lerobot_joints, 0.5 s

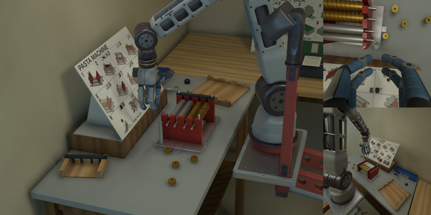R joints -25 9 114 -3 58 -69, 716 173 172, 0 -4 -100, -10 99 -4, 20, tips 18 -18 146, 18 18 146, -18 18 146, -18 -19 146. Torso joints 302. Base. Camera 100 1615 976, 33 -82 -46, -94 -35 -5
{"j1.pos": -24.6, "j2.pos": 8.9, "j3.pos": 114.2, "j4.pos": -2.8, "j5.pos": 57.7, "j6.pos": -69.5, "grip.pos": 16, "thumb_x.pos": 18.4, "thumb_y.pos": -17.9, "thumb_z.pos": 146.1, "index_x.pos": 18.4, "index_y.pos": 18.4, "index_z.pos": 146.3, "middle_x.pos": -18.4, "middle_y.pos": 18.5, "middle_z.pos": 146.0, "ring_x.pos": -18.4, "ring_y.pos": -18.9, "ring_z.pos": 146.1, "t1.pos": 301.8, "forward.pos": 0.0, "left.pos": 0.0, "turn_left.pos": 0.0}

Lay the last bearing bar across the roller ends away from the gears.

{"j1.pos": -33.1, "j2.pos": 20.9, "j3.pos": 95.2, "j4.pos": -1.9, "j5.pos": 64.6, "j6.pos": -65.0, "grip.pos": 16, "thumb_x.pos": 18.4, "thumb_y.pos": -17.9, "thumb_z.pos": 146.1, "index_x.pos": 18.4, "index_y.pos": 17.7, "index_z.pos": 146.2, "middle_x.pos": -18.4, "middle_y.pos": 17.7, "middle_z.pos": 145.6, "ring_x.pos": -18.4, "ring_y.pos": -18.1, "ring_z.pos": 146.4, "t1.pos": 301.8, "forward.pos": -0.1, "left.pos": 0.0, "turn_left.pos": 0.0}
